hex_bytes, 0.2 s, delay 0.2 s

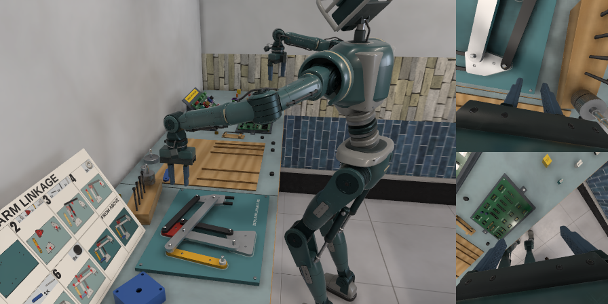R 254 412 1846, 0 100 0, 64 0 77, 110. L -171 582 1026, -1 100 -7, -98 1 20, 38. Base. Camera 652, 0 42 91, 100 1 0

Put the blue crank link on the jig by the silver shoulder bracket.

8008008008008008000005F592F80180B7C0734A87800800800
